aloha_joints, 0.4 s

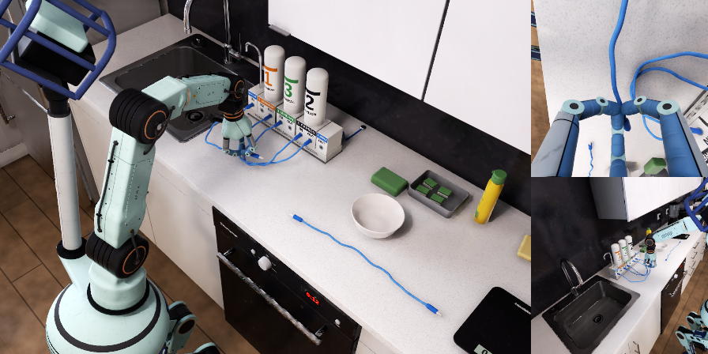R joints -21 6 100 -11 61 30, 432 131 990, 10 -7 -99, 99 -7 10, 0, tips 0 -7 133, 8 7 134, -7 1 132. Torso joints 160. Base. Camera -201 -886 2080, 41 58 -71, 81 -58 0
[-0.361, 0.098, 1.738, -0.190, 1.060, 0.516, 0.00, 0.000, -0.007, 0.133, 0.008, 0.007, 0.134, -0.007, 0.001, 0.132, 0.160, 0.000, 0.000, 0.000]

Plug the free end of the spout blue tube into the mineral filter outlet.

[-0.327, 0.152, 1.654, -0.168, 1.051, 0.209, 0.00, 0.000, 0.003, 0.125, -0.007, -0.004, 0.121, 0.007, -0.004, 0.121, 0.160, 0.000, 0.000, 0.000]
